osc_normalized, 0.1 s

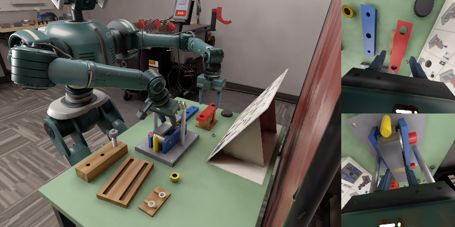R 456 2 104, 0 42 -91, -100 0 0, 38. L 521 227 108, 1 0 -100, 100 0 1, 64. Base. Camera 827 -572 522, -47 74 -49, 84 54 1

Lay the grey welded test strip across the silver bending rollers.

[0.002, 0.001, -0.017, 0.000, 0.000, 0.000, 1.00, 0.000, 0.000, 0.000, 0.000, 0.000, 0.000, -0.17, 0.000, 0.000, 0.000]
